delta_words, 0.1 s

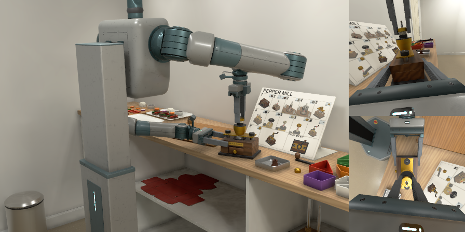R 285 440 1838, 0 100 1, 61 0 79, 33. L 243 549 1862, 87 9 -48, -48 0 -87, 100. Base. Camera 607, -1 22 98, 100 3 0

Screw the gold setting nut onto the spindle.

R right 1 down 4 near 2 cw 38 close 15 L right 1 away 1 ccw 1 close 10 B500500500
